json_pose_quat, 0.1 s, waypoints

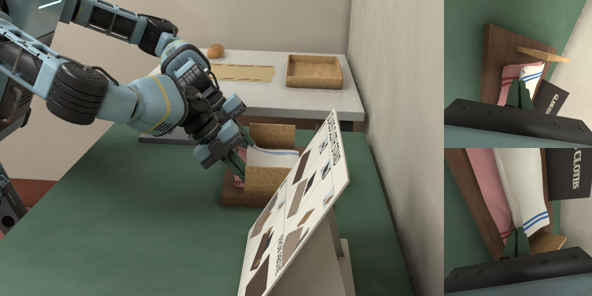R 635 -154 44, 67 2 -75, 74 3 67, 3. L 628 81 53, 68 0 -74, 74 2 68, 2. Base. Camera 702 -1733 579, -7 96 -29, 100 9 3
{"right": {"position": [0.635, -0.154, 0.044], "rotation": [0.249, 0.650, 0.671, 0.255], "gripper": 0.003}, "left": {"position": [0.628, 0.081, 0.053], "rotation": [0.257, 0.652, 0.666, 0.255], "gripper": 0.002}, "base": [0.000, 0.000, 0.000]}

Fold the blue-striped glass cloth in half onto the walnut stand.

{"right": {"position": [0.637, -0.154, 0.047], "rotation": [0.248, 0.650, 0.672, 0.254], "gripper": 0.024}, "left": {"position": [0.629, 0.080, 0.057], "rotation": [0.257, 0.653, 0.666, 0.255], "gripper": 0.024}}
